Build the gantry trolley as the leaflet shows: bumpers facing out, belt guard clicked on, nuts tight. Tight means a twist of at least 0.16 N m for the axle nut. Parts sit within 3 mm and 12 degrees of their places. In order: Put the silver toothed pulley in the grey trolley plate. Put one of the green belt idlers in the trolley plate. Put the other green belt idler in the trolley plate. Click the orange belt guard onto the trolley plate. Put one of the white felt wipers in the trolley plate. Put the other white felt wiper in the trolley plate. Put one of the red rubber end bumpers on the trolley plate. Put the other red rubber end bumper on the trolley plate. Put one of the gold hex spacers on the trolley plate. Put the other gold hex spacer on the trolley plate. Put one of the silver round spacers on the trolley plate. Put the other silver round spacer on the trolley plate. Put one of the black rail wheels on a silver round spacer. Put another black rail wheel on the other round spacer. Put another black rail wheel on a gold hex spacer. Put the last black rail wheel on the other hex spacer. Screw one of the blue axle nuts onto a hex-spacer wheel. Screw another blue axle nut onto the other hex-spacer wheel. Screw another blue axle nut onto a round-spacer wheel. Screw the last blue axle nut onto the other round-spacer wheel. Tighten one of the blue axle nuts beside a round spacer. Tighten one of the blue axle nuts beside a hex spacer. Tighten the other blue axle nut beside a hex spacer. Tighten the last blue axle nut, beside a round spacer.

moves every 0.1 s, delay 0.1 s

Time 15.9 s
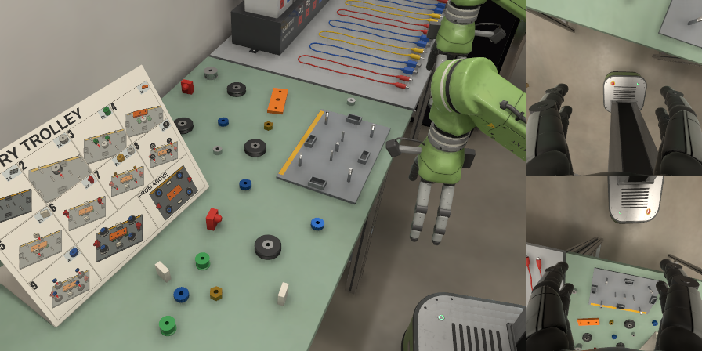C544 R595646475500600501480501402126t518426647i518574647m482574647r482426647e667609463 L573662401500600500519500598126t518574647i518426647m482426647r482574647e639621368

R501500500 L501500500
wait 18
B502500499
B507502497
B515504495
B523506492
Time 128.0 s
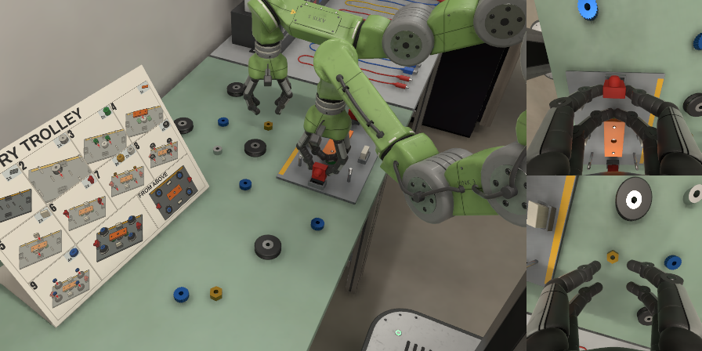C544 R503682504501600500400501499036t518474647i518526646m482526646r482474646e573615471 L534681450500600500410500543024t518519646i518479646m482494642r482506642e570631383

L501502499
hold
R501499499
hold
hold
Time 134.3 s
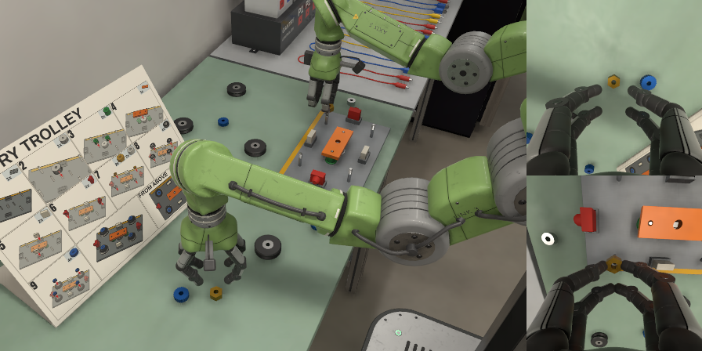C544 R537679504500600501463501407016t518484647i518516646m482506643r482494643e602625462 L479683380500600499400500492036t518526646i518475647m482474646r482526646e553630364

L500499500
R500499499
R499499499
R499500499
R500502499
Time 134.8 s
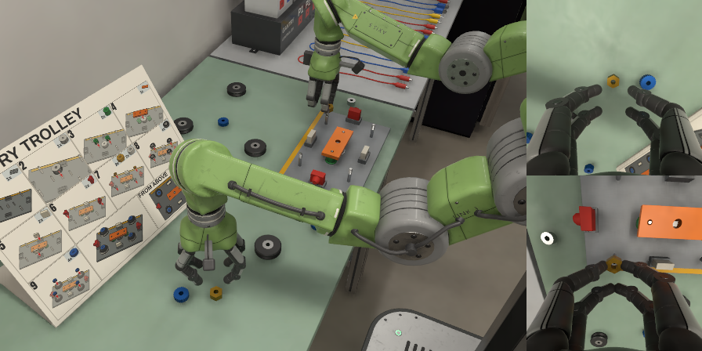C544 R536679503500600501463501407016t518484647i518516646m482506643r482494643e602625462 L478682380500600499400500492036t518526646i518475647m482474646r482526646e553630364

R500503499
R501504500
R501504500
R501504500
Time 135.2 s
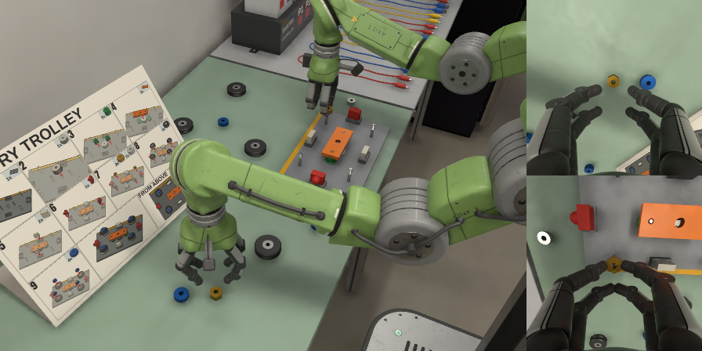C544 R536681503500600501463501407016t518484647i518516646m482506643r482494643e602626462 L478682380500600499400500492036t518526646i518475647m482474646r482526646e553630364

R501504500
R501505499
R501505499
R501504500
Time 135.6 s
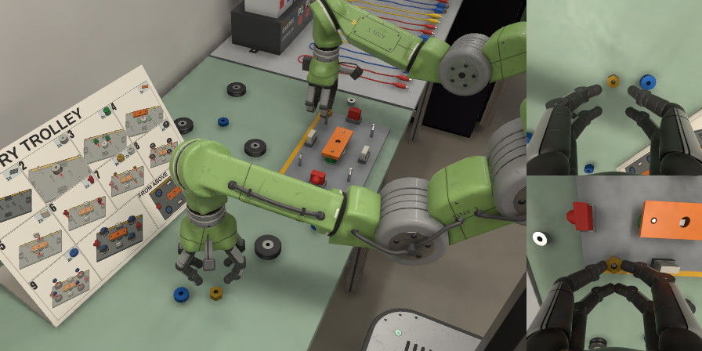C544 R536684503500600501463501407016t518484647i518516646m482506643r482494643e602626462 L478682380500600499400500492036t518526646i518475647m482474646r482526646e553630364

R501504500
R501505499
R501505499
R501504500
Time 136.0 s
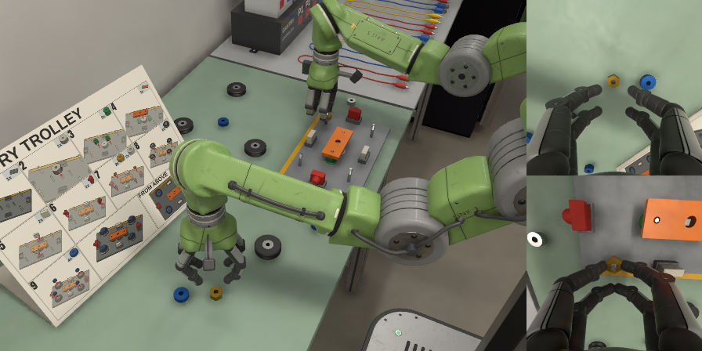C544 R536686503500600501463501407016t518484647i518516646m482506643r482494643e602627462 L478682380500600499400500492036t518526646i518475647m482474646r482526646e553630364

R501504500
R501504500
R501504500
R501504500
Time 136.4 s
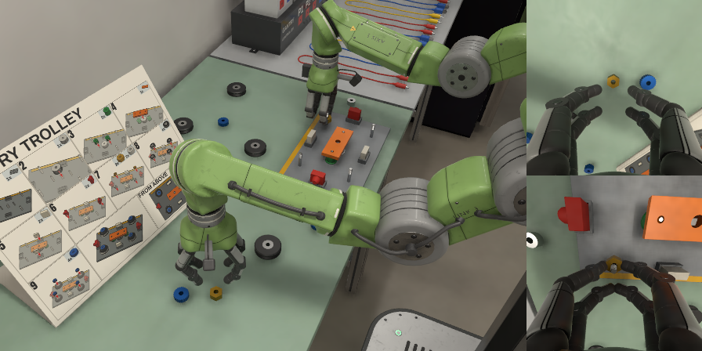C544 R536688503500600501463501407016t518484647i518516646m482506643r482494643e602627462 L478682380500600499400500492036t518526646i518475647m482474646r482526646e553630364

R501505499
R501505499
R501503500
R501501500
